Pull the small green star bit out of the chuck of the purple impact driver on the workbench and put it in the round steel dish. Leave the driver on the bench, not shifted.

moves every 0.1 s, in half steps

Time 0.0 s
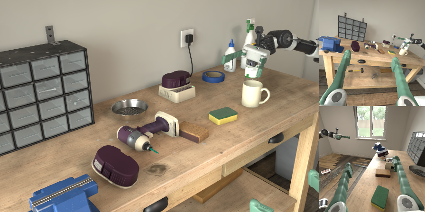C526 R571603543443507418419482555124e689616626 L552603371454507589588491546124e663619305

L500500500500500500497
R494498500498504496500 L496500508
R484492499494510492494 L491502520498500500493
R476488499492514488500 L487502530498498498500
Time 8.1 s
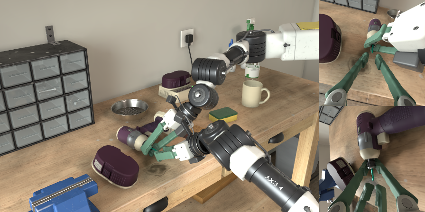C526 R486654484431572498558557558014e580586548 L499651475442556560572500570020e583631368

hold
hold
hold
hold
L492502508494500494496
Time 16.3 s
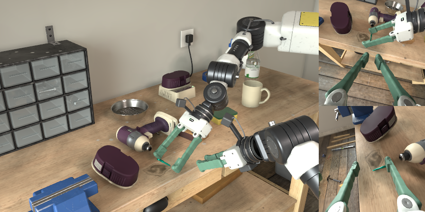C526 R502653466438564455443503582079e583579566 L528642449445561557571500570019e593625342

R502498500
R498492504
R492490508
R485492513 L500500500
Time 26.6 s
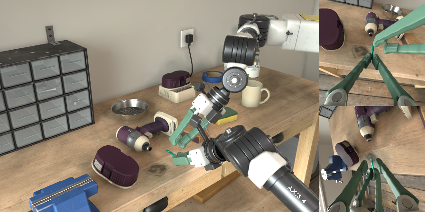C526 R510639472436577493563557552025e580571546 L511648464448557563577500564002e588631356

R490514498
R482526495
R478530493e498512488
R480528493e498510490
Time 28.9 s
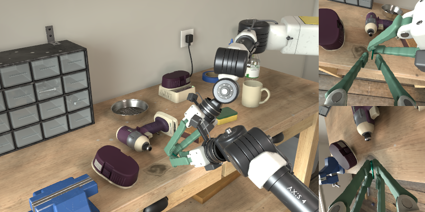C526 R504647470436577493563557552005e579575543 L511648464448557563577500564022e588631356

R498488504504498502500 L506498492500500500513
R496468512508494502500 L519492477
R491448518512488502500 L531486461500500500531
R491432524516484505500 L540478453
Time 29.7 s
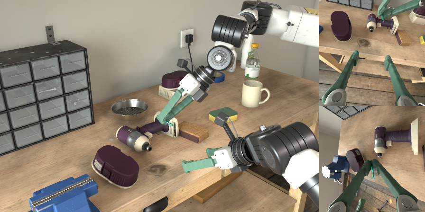C526 R498624484432574495546547575005e581561551 L525638447448557563577500564084e595626340

R467476569522478509500e514476553 L523470471500500500510
R465484577522478511500 L517478477500500500500
R463492585522478509500 L513486486
R461496589520480509500 Le498498500
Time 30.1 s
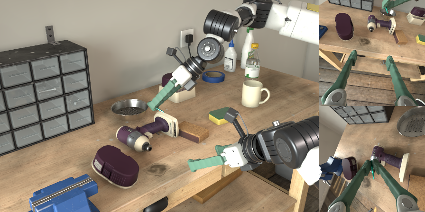C526 R490621502428570496530535589005e585558564 L528633443448557563577500564090e597622335

R461494591520480509500
R461494589522478509500
R461494587522478511500e522496555
R463498587522478511500 L500500498
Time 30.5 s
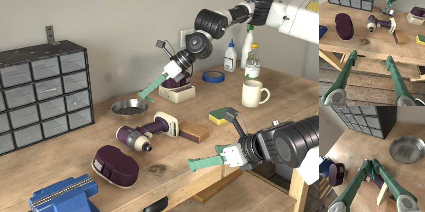C526 R481620522424565495512521597005e590558577 L528633443448557564577500563090e596622335

R465500581520480509500
R467508575520480509500
R467518573518482505500
R467530577512488500500
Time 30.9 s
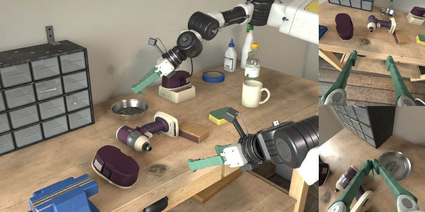C526 R473623539422563493498508600005e594560586 L528633443448557563577500564090e597622335

R469538573508492500500
R474544561508492500500
R478542551508492498500
R482534539508494498500e496508496 L500500500
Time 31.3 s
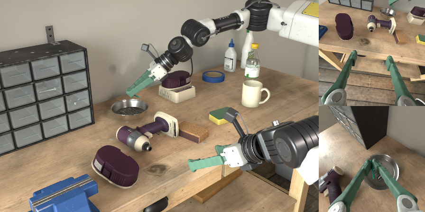C526 R468632552424564492492502600005e594565588 L528633443448557563577500564090e596622335

R491522524e496506496
R496508510e500502500
R500504504500500500500e500500500
hold
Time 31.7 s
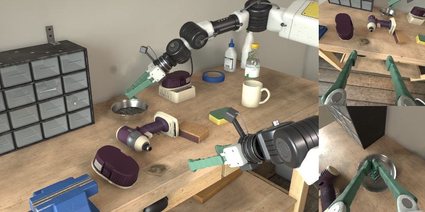C526 R467634554424564493491500600005e594566588 L528633443448557563577500564090e596622335

hold
R496518500
R494536500
R490546500
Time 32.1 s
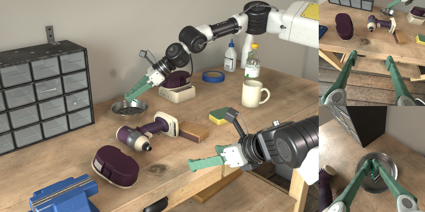C526 R466639554424564493491500600005e593568587 L528633443448557563577500564090e596622335

R490544502
R492540500
R494532502
R496522502
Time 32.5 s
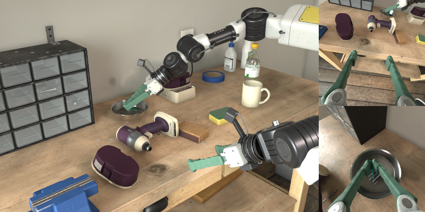C526 R464648555424564493491500600005e591574585 L528633443448557563577500564090e596622335

R498516502
hold
R500502500
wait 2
R500500500500500500514
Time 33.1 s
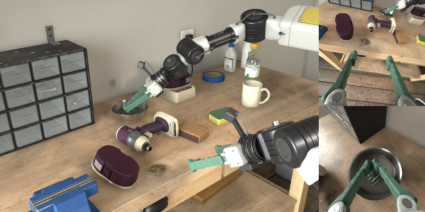C526 R464649555424564493491500600005e591575584 L528633443448557563577500564090e596622335

hold
hold
hold
hold
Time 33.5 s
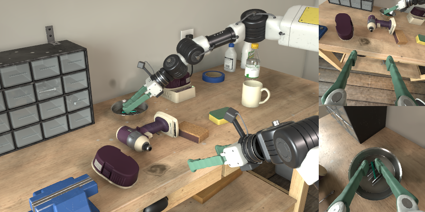C526 R464649555424564493491500600020e591575584 L528633443448557563577500564090e596622335

hold
R502488500500500500506
R510468500
R520448501500500500510
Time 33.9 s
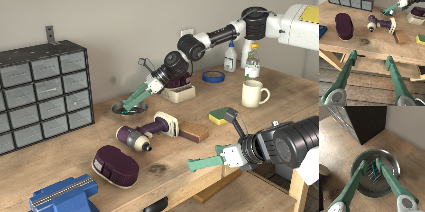C526 R465645555423564493491500600028e592573586 L528633443448557564577500563090e596622335

R528436503
R538428503500500502528
R550426506500500504500
R554430506500500508536e546460552
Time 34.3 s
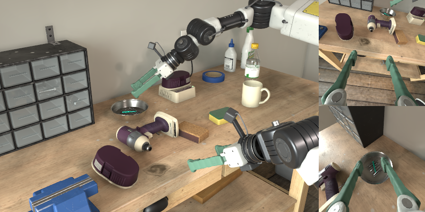C526 R475628556421562493491500600063e599564595 L528633443448557564577500563090e596622335

R552438506500500508500e546464546
R546452504500500506520
R536462501500500504500
R522476501498500502500
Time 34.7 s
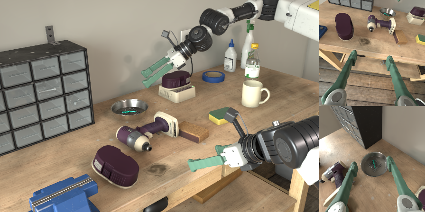C526 R484618556418557493491500600090e608558604 L528633443448557564577500563090e596622335

hold
R502500500500498500500
hold
hold
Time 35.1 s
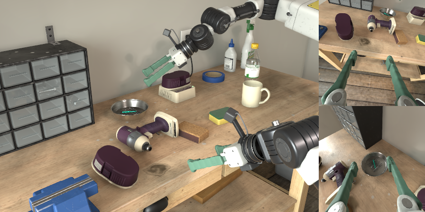C526 R485618557418557492491500600090e609558605 L528633443448557563577500563090e596622335

hold
hold
hold
hold
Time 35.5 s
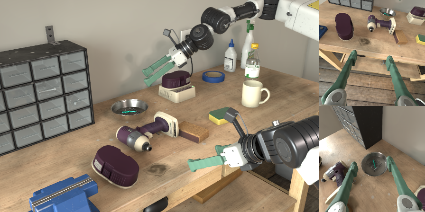C526 R485618557418557492491500600090e609558605 L528633443448557563577500563090e596622335

hold
hold
hold
hold
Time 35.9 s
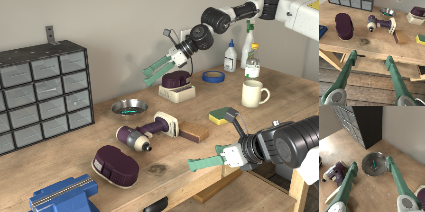C526 R485618557418557492491500600090e609558605 L528633443448557563577500563090e596622335

done
